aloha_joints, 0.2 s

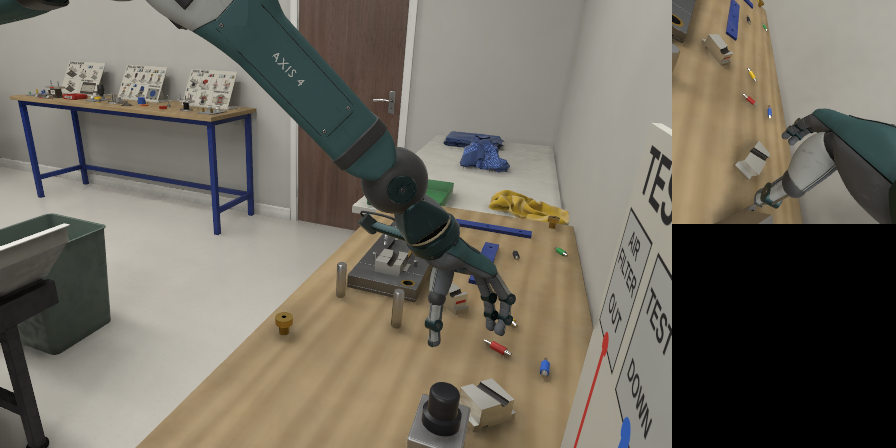R joints 59 64 71 7 -21, 431 -611 140, -16 -15 -98, 74 -68 -1, 82, tips 15 -2 125, 21 96 126, 4 95 126. Torso joints 850. Base. Camera -125 -658 490, 85 37 -36, 41 -91 4
[1.028, 1.110, 1.239, 0.128, -0.358, 0.86, 0.015, -0.002, 0.125, 0.021, 0.096, 0.126, 0.004, 0.095, 0.126, 0.850, 0.000, 0.000, 0.000]

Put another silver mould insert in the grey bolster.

[1.033, 1.242, 1.047, 0.174, -0.362, 0.86, 0.015, -0.002, 0.125, 0.021, 0.096, 0.126, 0.004, 0.096, 0.126, 0.850, 0.000, 0.000, 0.000]
